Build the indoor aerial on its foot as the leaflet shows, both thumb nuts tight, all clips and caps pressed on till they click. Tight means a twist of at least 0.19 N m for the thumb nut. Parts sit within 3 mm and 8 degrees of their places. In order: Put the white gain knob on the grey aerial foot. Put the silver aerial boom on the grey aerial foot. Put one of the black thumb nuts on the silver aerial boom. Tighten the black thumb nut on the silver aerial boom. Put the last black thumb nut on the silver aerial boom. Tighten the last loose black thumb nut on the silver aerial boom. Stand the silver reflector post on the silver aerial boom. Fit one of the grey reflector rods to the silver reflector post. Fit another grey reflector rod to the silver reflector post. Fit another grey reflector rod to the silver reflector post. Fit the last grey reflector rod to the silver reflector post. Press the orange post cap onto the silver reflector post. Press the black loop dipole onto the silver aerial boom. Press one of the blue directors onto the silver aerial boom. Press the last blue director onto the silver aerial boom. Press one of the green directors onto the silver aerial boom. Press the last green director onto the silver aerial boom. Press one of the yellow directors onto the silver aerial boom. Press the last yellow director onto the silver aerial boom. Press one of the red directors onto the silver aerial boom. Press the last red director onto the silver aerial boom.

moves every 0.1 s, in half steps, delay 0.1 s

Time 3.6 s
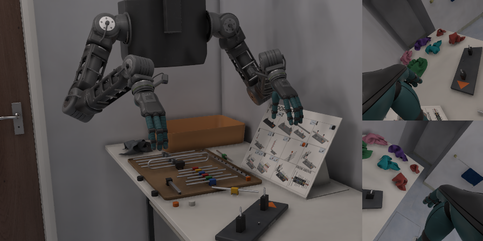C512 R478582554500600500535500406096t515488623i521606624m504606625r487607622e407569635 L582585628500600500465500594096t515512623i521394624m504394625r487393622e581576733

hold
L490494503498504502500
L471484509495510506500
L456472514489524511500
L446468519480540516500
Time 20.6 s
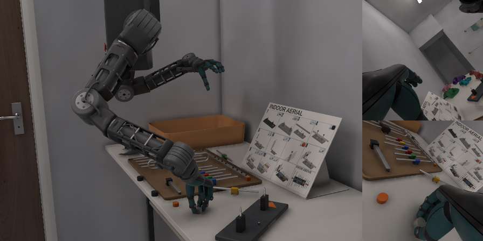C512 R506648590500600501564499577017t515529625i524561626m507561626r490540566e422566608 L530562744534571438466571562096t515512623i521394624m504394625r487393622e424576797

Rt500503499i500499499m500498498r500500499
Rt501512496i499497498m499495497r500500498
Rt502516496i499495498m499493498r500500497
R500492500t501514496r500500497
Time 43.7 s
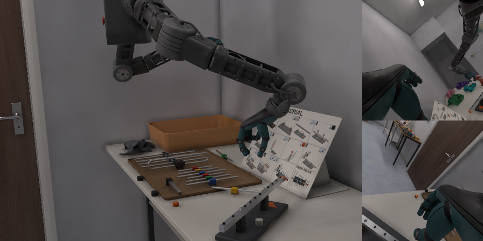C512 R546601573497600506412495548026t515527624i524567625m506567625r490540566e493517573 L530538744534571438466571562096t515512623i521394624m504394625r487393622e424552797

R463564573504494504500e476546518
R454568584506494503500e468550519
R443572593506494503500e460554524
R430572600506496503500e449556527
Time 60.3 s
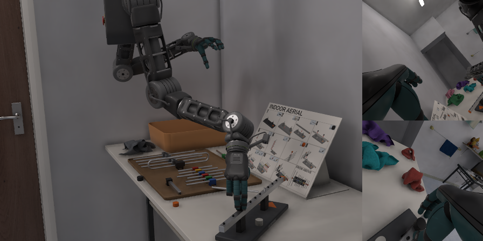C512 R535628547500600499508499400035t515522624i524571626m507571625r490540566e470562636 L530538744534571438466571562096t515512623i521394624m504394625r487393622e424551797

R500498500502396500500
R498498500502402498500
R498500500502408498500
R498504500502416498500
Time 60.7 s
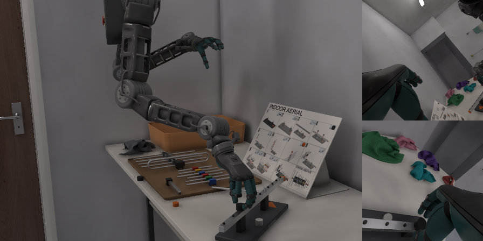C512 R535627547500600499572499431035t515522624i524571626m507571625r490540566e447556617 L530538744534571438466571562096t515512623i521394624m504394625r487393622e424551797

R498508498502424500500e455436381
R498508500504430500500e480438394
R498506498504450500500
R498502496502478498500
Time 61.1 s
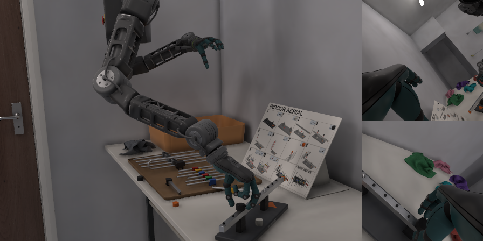C512 R535629547500600499596499472035t515522624i524571626m507571625r490540566e441545597 L530538744534571438466571562096t515512623i521394624m504394625r487393622e424552797

hold
hold
R500498498500500500500
hold
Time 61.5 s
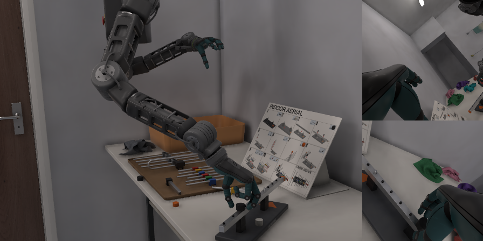C512 R535629547501600500597499474035t515522624i524571626m507571625r490540566e441544596 L530538744534571438466571562096t515512623i521394624m504394625r487393622e424552797

R500500498t500504500i500494500m500495500
R496500496500504500500
R497500494500506500500t500504500i500494499m500495500
R498500496500508500500t500503500i500494499m500495500
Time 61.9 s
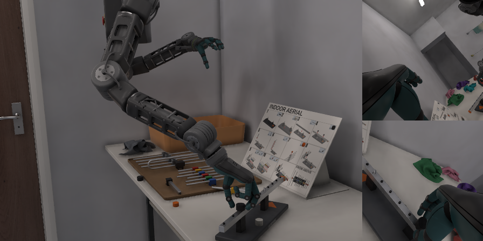C512 R535628546501600500596499473027t515525624i524566626m507567625r490540566e441544596 L530538744534571438466571562096t515512623i521394624m504394625r487393622e424552797

R500500498500512500500t500503500i500495500m500495500
R500500500500518500500t500503500i500501500m500495500
R500500500500528500500t500504500m500500499
R500500500500548500500t501500500i500498500m500498499
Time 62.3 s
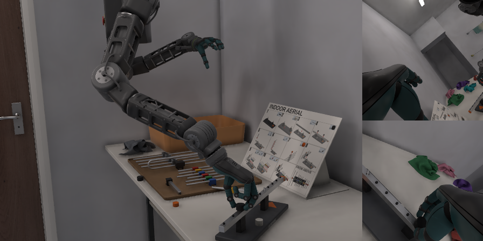C512 R535629546501600500593499463021t515528624i524564625m507564626r490540566e441547600 L530538744534571438466571562096t515512623i521394624m504394625r487393622e424552797

R502500502500568500500t500505499i499494499m499495498
R504498502498580500500t501511497i499492498m499492498r500500497
R502498500498586500500t502515496i499492498m499492497
R502498500498594500500r500500497
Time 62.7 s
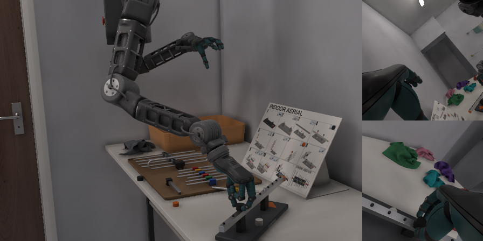C512 R535629546501600500564499423018t514529624i524561625m506562625r490540564e452559623 L530538744534571438466571562096t515512623i521394624m504394625r487393622e424552797

R502498498498602500500t503515496i498492498m500492497r500500497
R504500498498606500500e632502571
R504498498498608502500r500500497
R504498498498610502500r500501497
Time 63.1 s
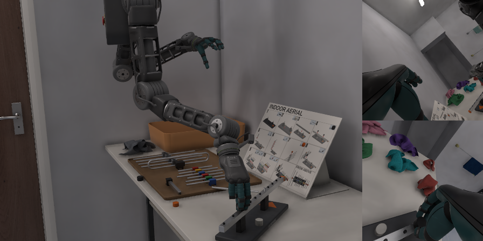C512 R535629546501600500496500400017t515529624i524561625m506561625r490540560e479561638 L530537744535571438466571562096t515512623i521394624m504394625r487393622e424551797

R504500498498612500500
R502500498498612500500
R502500498500610500500r500501498
R502500496500610500500
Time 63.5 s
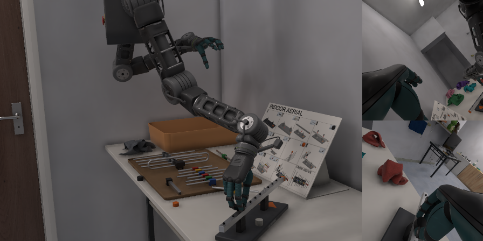C512 R535629546500600499425499433017t514529624i523561625m506561625r490541558e502553631 L530538744535571438466571562096t515512623i521394624m504394625r487393622e424551797

R500502496500608500500
R500500496500584500500t503516495r500501499
R502500496500542500500
hold
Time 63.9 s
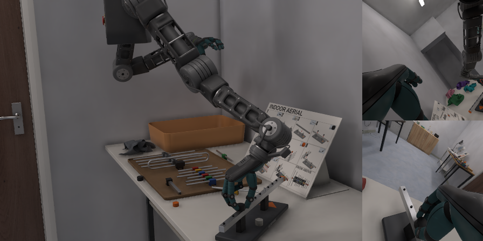C512 R535629546499600499400499494017t513530624i523561625m506562625r490543555e512541613 L530538744534571438466571562096t515512623i521394624m504394625r487393622e424552797

R500500498
hold
hold
hold
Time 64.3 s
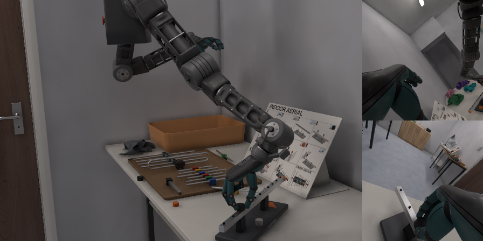C512 R535629547499600499400499494017t514530624i523561625m506562625r490543555e512541613 L530538744534571438466571562096t515512623i521394624m504394625r487393622e424551797

R500498496500498500500t502508498i499496499m500496499
R500496496500492500500t500501500i500500501m500499500
R502494496500478500500t500498500i500502500m500502500
R502492498500462500500t500496500i500504500m500504500
R502498500502448500500t501492500i500511499m500509499r500499503
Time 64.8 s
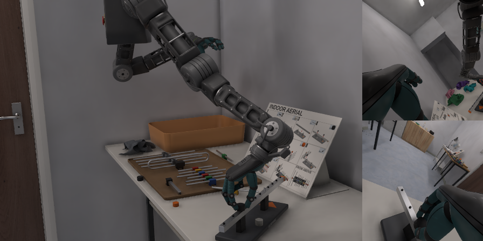C512 R535628546499600499401498484021t513528624i524562626m506564626r490543555e510545619 L530538744534571438466571562096t515512623i521394624m504394625r487393622e424552797

R502506502502444500500t501494500i500509499m500509499r500498506
R500508502500462500500t501497500m500505499r500497506
Ri500501500m500501500r500499506
Rr500500505
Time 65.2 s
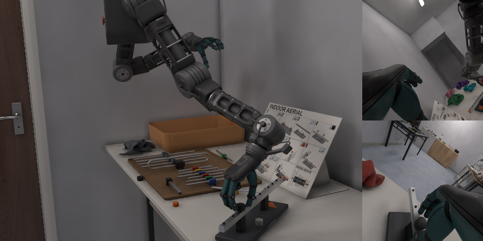C512 R535629546499600499411499454036t514521624i524572625m506573625r490540562e505550626 L530538744534571438466571562096t515512623i521394624m504394625r487393622e424551797

hold
R500500500500498500500
R500498500500482500500
R500498500500462500500
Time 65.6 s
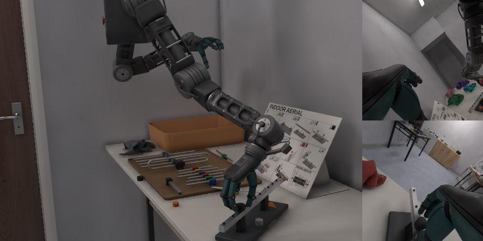C512 R536628546499600499414499450036t514521624i523572625m506573625r490540566e504551627 L530538744534571438466571562096t515512623i521394624m504394625r487393622e424551797

R500500502500446502500
R500502502500442502500
R500502500500460500500
hold
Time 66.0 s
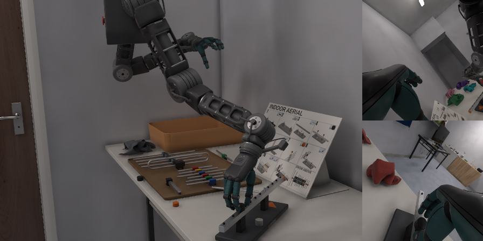C512 R535629546499600499437499423036t514521624i523572625m506572625r490540566e495556635 L530538744534571438466571562096t515512623i521394624m504394625r487393622e424551797

hold
hold
R498502502500504500500t501505500i500495500m500495500
R498504500500506500500
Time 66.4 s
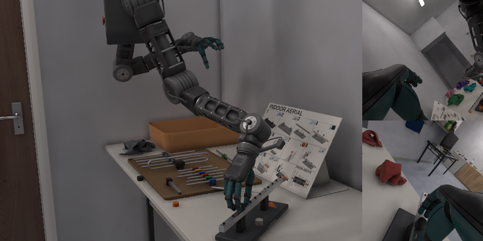C512 R535629546499600499437499422035t515522624i523572625m506572625r490540566e495556635 L530538744534571438466571562096t515512623i521394624m504394625r487393622e424551797

R500502500500508500500t500504500i500495500m500495500
R500500500500510500500t500503500i500495500m500495500
R500500500500516500500t500503500i500495500m500495500
R500500498500524500500t500504500i500495500m500495500
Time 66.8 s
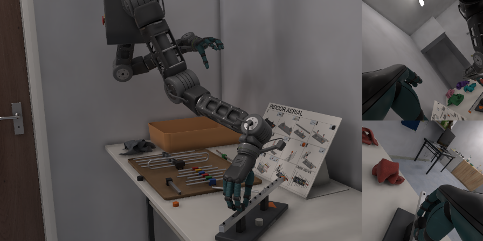C512 R535629546499600499431499428022t515527624i524563625m506564625r490540566e497555633 L530538744534571438466571562096t515512623i521394624m504394625r487393622e424551797

R500500498500540500500t500504500i500495500m500495500
R498500498500558500500t500499500i500495500m501500500
R498502498500576498500t501504499i500499499m500498499
R498502498500582498500t502511497i499497498m500495497r500500498
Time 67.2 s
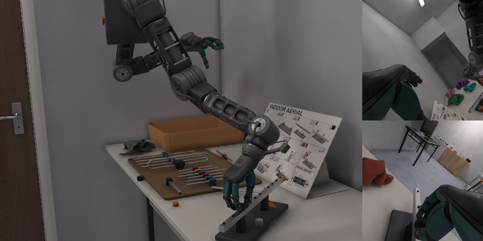C512 R535629546499600499412499453020t514527625i524560626m506563626r490540566e506549624 L530538744534571438466571562096t515512623i521394624m504394625r487393622e424551797

R500500500500556500500t503516496i499497498m500493497r500500497
Rt502513497r500500497
Rt502511497r500500497
Rt501510497r500500497
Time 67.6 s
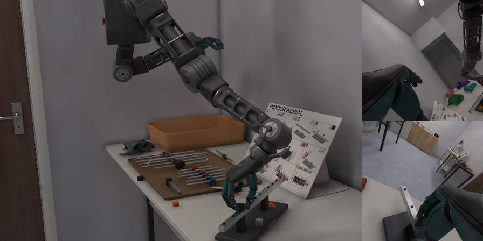C512 R535629546499600500401499484017t515529624i524560625m507563625r490541563e510544616 L530538744534571438466571562096t515512623i521394624m504394625r487393622e424552797

Rt501508498i500497499m499495498r500500498
R498498500500498500500t500503500i500499500m500498500r500500501
R500496500500492500500t500499500i500501500m500501500r500500502
R500492500500478500500t500497500i500504500m500503500
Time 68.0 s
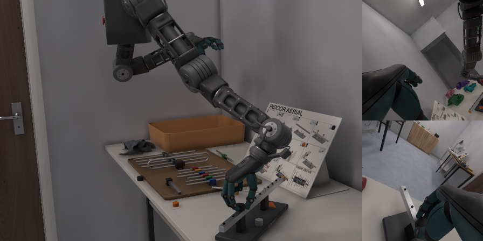C512 R535629546499600500402499482019t515528625i524560625m507564626r490541562e510544617 L530538744534571438466571562096t515512623i521394624m504394625r487393622e424551797

R500492500500462500500t500496500i500505500m500505500
R500500502500450502500t500493500i500510501m500508500r500500502
R502508502500446502500t500496500m500506500r500500503
R502506502500462500500
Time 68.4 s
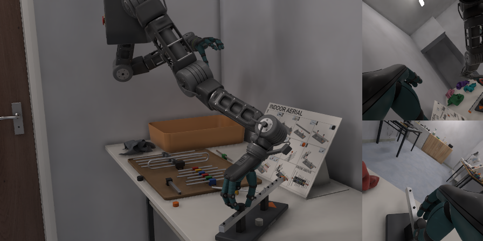C512 R535629546499600500413499451034t515522624i524569626m507571626r490540564e504551626 L530538744534571438466571562096t515512623i521394624m504394625r487393622e424551797

R500502500i500502500r500500502
hold
hold
R502498502500470500500
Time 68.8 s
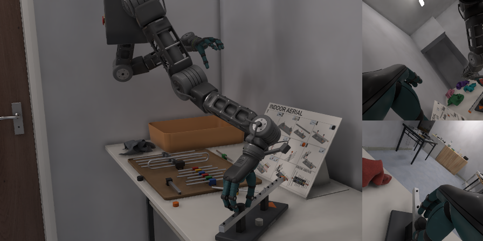C512 R535629546499600499416499445035t515522624i524571626m507572626r490540566e502552628 L530538744534571438466571562096t515512623i521394624m504394625r487393622e424551797

R502494502500436500500
R498494504500410502500
R498492500500396502500
R500494500500392502500e374532512
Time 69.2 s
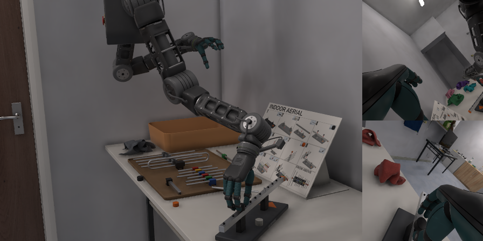C512 R535628546499600499452499413035t515522624i524571626m507572626r490540566e487559638 L530538744534571438466571562096t515512623i521394624m504394625r487393622e424551797

R500498502500392500500
R498500502502392500500e367510459
R500498500502394498500
R498498498500400498500
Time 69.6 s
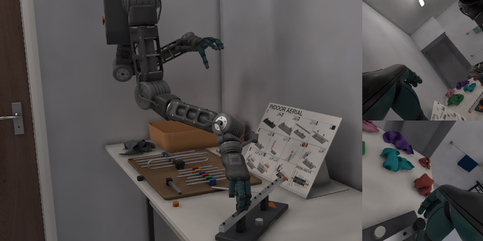C512 R535627546499600499536499407035t515522624i524571626m507572626r490540566e461561630 L530538745534571438466571562096t515512623i521394624m504394625r487393622e424552797

R498500500502406498500
R498502500502412500500
R496506498502420500500e441438380
R496508500504426498500e466436388
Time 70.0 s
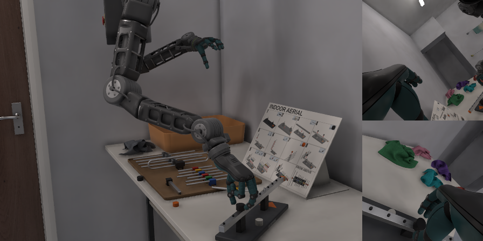C512 R535628546500600498581499442035t515522624i524571626m507572626r490540566e443551607 L530538744534571438466571562096t515512623i521394624m504394625r487393622e424552797

R496508500504436498500e489442407
R498502496502464500500e499464446
R500500496
hold
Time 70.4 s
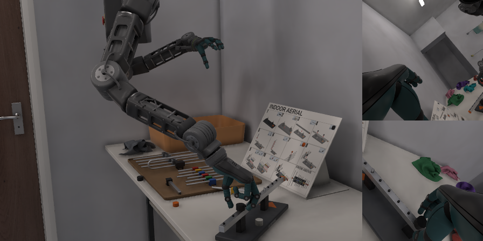C512 R535628546501600499597499474035t515522624i524571626m507572626r490540566e441544595 L530538744534571438466571562096t515512623i521394624m504394625r487393622e424552797

R498500500500500498500
R500498498
hold
Rt500506500i500494500m500494500
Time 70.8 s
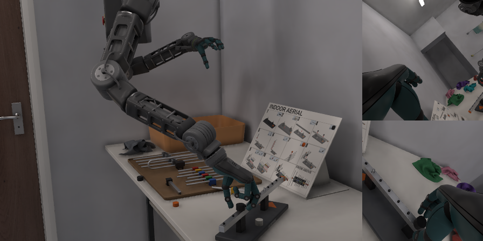C512 R534629546502600499597498474035t515522624i524571626m507572626r490540566e441544595 L530538744534571438466571562096t515512623i521394624m504394625r487393622e424552797

R500500500500504500500
R500500500500506500500t500505500i500494500m500494500
R500500500500508500500t500504500i500494500m500494500
R500500500500510500500t500504500i500494500m500494500
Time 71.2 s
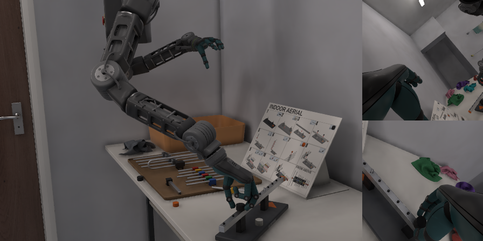C512 R534629546502600500596498471023t515528624i524565626m507566626r490540566e441545596 L530538744534571438466571562096t515512623i521394624m504394625r487393622e424552797

R500500500500516500500t500504500i500499500m500494500
R500500500500528500500t501505499i499497499m500497499
R500500502500550500500t501511497i499495498m499495497r500500497
R502500502500568500500t502515495i498492497m499493496
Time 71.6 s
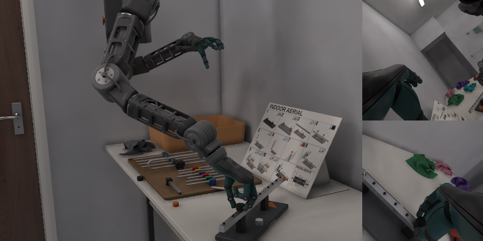C512 R535628546501600500590499456019t515529625i524563626m507563626r490540566e442550605 L530538744534571438466571562096t515512623i521394624m504394625r487393622e424552797

R502500500500582500500r500500497
R502498498498588500500t502514495m500492496r500500497
R502498498498594500500m500493497
R504498498498600500500r500500497
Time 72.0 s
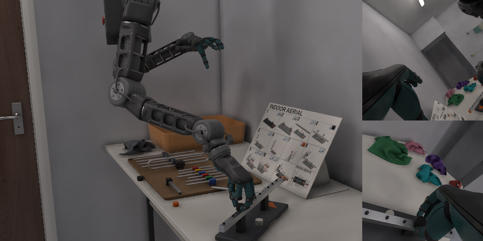C512 R535629546501600500542500409018t515530624i523562625m506562625r490541561e459561629 L530538745535571438466571562096t515512623i521394624m504394625r487393622e424552797

R504498498498604500500r500501497e630502566
R504498498498608502500
R502498496498610502500r500501498
R502498496498612502500
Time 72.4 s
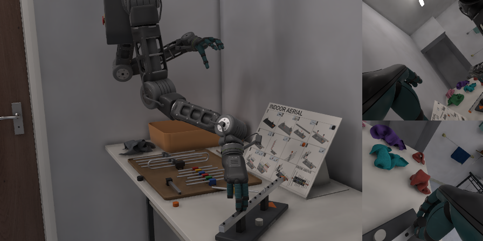C512 R535629546501600500467500406018t515530624i523562625m506562625r490542558e485559638 L530538744535571438466571562096t515512623i521394624m504394625r487393622e424551797

R502498496498612500500r500501498
R502498496498610500500
R501500494500608500500
R499500494500608500500
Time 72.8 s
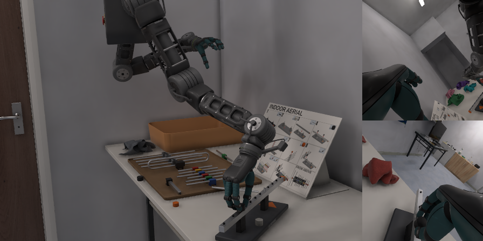C512 R535629547500600499414499449018t514530624i523562625m506563625r490543556e506549625 L530538745535571438466571562096t515512623i521394624m504394625r487393622e424551797

R498498496500584500500
R500498498500542500500
R500500498502512500500
hold
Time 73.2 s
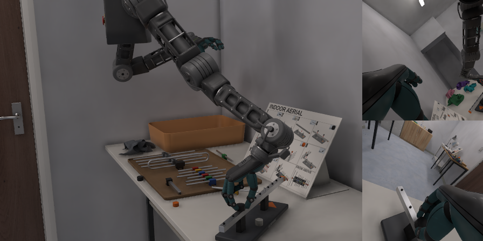C512 R535629546499600499400499495018t514530624i523561625m506563625r490543556e512541612 L530538745534571438466571562096t515512623i521394624m504394625r487393622e424551797

Rt503510498i500497499m500495498r500501500
Rt503511498i500496499m500494498
R500498498t501506499i500498500m500497499
R500496498500496500500t500500499i499500500m500499500r500499500
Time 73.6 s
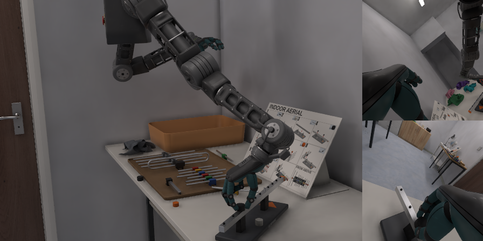C512 R535629546499600500400499495018t514529624i524562625m506564625r490544556e512541612 L530538744534571438466571562096t515512623i521394624m504394625r487393622e424551797

R500494498500484500500t500498500i499502500m500502500
R500492498500470500500t500496500i500504500m500504500
R500496500500456500500t500493500i500508500m500508499r500499502
R502506502500444500500t501494500i500507500r500499505
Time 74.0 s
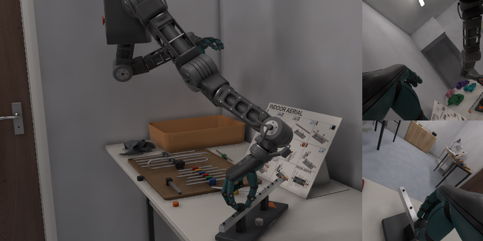C512 R535628546499600500403499475028t514525624i523566625m506568625r490542556e509546620 L530538744534571438466571562096t515512623i521394624m504394625r487393622e424551797

R502508502500452500500t501497500i500505500m500504500r500499506
R500506502500474500500r500499506
Rr500499505
hold
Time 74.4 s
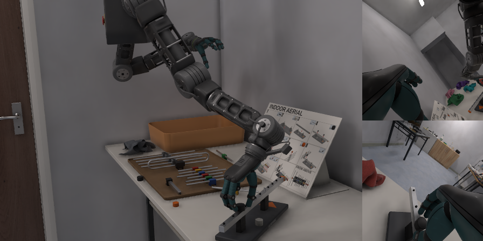C512 R535629546499600500411499454035t514522624i523571625m506572625r490541563e505550626 L530538744534571438466571562096t515512623i521394624m504394625r487393622e424551797

hold
R500496500500482502500r500500501
R502496502500462502500
R500500504500446500500
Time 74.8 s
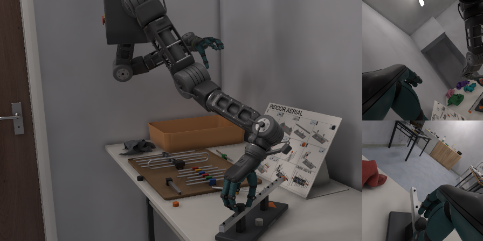C512 R536628546499600499418499443035t515522624i523571625m506572625r490540566e502552629 L530538744534571438466571562096t515512623i521394624m504394625r487393622e424551797

R500504502500442500500
R498502500500460500500
R500500500500484500500
hold
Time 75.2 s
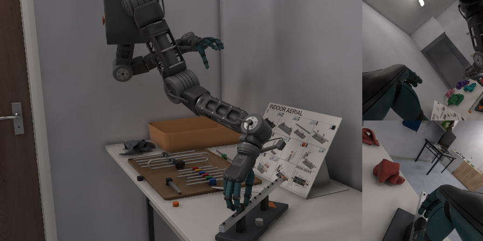C512 R535629546499600499437499422035t515522624i523571625m506572625r490540566e495556635 L530538744534571438466571562096t515512623i521394624m504394625r487393622e424551797

hold
R498502500500504500500t500504500i500496500m500495500
R500502500500506500500
R500500500500508500500t500504500i500495500m500495500
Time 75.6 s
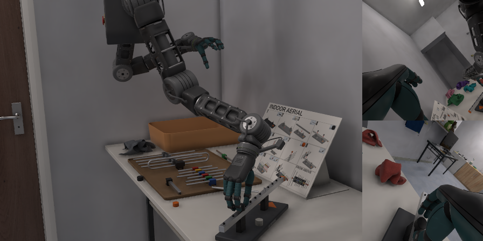C512 R535629546499600499436499423031t515524624i523569625m506570625r490540566e496556634 L530538744534571438466571562096t515512623i521394624m504394625r487393622e424551797

R500500500500510500500t500503500i500495500m500495500
R500500500500516500500t500503500i500495500m500495500
R500500498500524500500t500503500i500495500m500495500
R500500498500540500500t500503500i500495500m500499500
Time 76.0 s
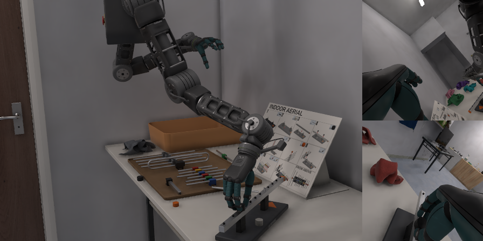C512 R535629546499600499429499429021t515527624i523563625m506564626r490540566e499554632 L530538744534571438466571562096t515512623i521394624m504394625r487393622e424551797

R500500498498558498500t500499500i500495500
R500500498498576498500t501501500i500499500m500498499
R498502498500582500500t501507499i500498499m500494498r500500499
R500500500502556500500t502512497i499496498m500493497r500500497
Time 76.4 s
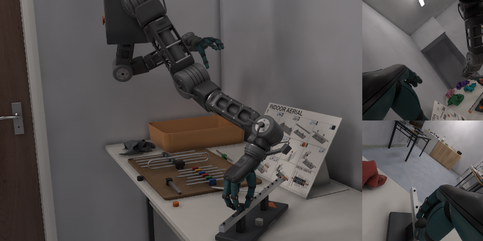C512 R535629546499600499405499468020t514527624i524559626m506564626r490540566e509546619 L530538744534571438466571562096t515512623i521394624m504394625r487393622e424551797

Rm500493497
Rt502512497i499496499m499491497r500500497
R500500502500500500500i499496498r500500497
Rt500513496i499495498m499491497r500500497
